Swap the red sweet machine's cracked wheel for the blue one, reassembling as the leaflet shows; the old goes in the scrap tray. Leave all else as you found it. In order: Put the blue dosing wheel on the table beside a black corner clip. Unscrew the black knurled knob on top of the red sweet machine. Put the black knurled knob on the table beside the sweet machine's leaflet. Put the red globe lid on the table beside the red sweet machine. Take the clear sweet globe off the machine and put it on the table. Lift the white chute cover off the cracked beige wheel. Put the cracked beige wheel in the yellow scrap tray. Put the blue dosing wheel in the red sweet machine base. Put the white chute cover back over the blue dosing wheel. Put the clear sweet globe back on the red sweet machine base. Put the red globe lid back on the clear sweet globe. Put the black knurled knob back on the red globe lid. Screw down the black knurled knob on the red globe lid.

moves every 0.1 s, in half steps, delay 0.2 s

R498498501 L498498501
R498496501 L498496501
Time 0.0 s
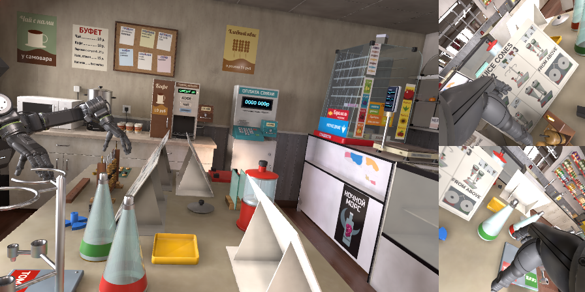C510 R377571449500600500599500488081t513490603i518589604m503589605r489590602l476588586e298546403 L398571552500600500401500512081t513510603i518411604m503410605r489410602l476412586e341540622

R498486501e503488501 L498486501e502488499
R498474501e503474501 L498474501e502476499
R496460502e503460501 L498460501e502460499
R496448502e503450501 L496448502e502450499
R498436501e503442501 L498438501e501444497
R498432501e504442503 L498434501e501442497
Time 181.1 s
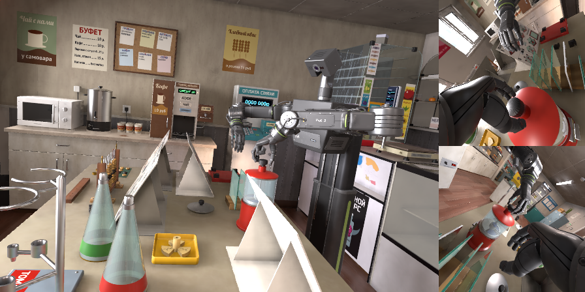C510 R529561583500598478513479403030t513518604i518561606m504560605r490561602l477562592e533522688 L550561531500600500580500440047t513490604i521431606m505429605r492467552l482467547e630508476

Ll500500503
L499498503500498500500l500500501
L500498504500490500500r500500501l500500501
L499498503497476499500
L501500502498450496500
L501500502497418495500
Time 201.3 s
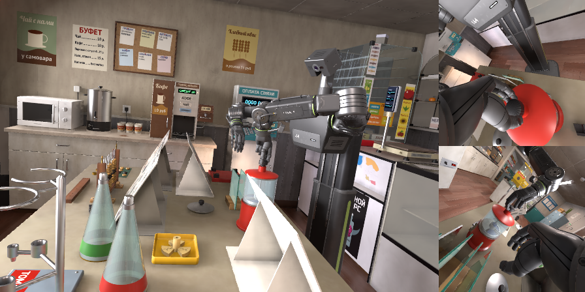C510 R529561583500598478513479403030t513518604i518561606m504560605r490561602l477562592e534522688 L550561531492598481459479411027t511482604i520443605m505442604r491464547l482465543e605498486

Lt501495500i500502500m500502500
L504498500500496500500t500501500i500499500m500499500
L503498501500482500500t500501500i500499500m500499500e506490499
L502500499501462502500t500501500i500498500m500498500
L500500500499430503500t500501500i500497500m500497500
L498500501498400501500t501505500i500493500m500494500r500501501l500501501e540484486
L496498500500380500500t501504500i500492500m500492500r500500503l500500502
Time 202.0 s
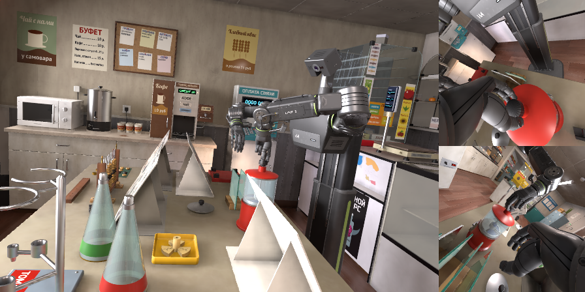C510 R529561583500598478513479403030t513518604i518561606m504560605r490561602l477562592e534522688 L550562531495598479478479405033t511485605i520441605m505439605r491464547l482465543e607496485

L496498500501372502500t501503500m500494500r500501504l500501503
L496498500501370502500t501501500m500498500r500501502e541480489
L497498499501370502500t501500500r500502504l501502504e533488491
L497498499503370501500e524500491
L499498498502368504500l501501503
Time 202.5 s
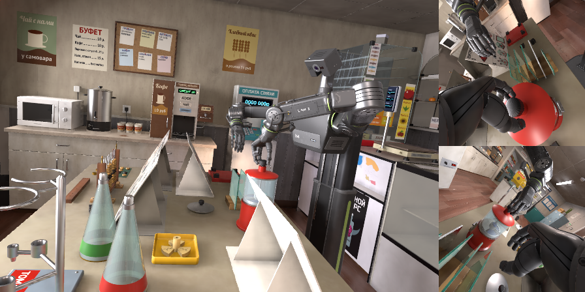C510 R529561583500598478513479403030t513518604i518561606m504560605r490561602l477562592e533522688 L549562531514597483565478427044t512489605i520433605m505432605r491466551l482466547e617492482

L498498496501368502500r500500502
L498496496499368503500l500500501
L500496496499370503500
L500498496499368503500
L502498495499368503500e443468538
